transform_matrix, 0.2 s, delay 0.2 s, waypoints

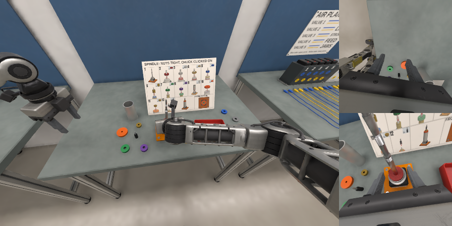R 471 13 91, 75 14 -65, 19 -98 0, 61. L 388 371 180, 0 0 -100, 99 -10 0, 58. Base. Head 0 46. Camera 121 0 509, 69 0 -72, 0 -100 0
right matrix: 0.635 0.192 0.748 0.471 0.127 -0.981 0.144 0.013 0.762 0.003 -0.648 0.091; gripper: 0.061
left matrix: 0.101 0.995 0.000 0.388 0.995 -0.101 0.003 0.371 0.003 0.000 -1.000 0.180; gripper: 0.058
base: 0.000 0.000 0.000
head: -0.001 0.802

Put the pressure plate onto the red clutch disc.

right matrix: 0.633 0.197 0.748 0.444 0.124 -0.980 0.153 -0.041 0.764 -0.004 -0.645 0.110; gripper: 0.063
left matrix: 0.101 0.995 0.000 0.388 0.995 -0.101 0.003 0.371 0.003 0.000 -1.000 0.181
base: 0.001 0.000 0.000
head: -0.002 0.801
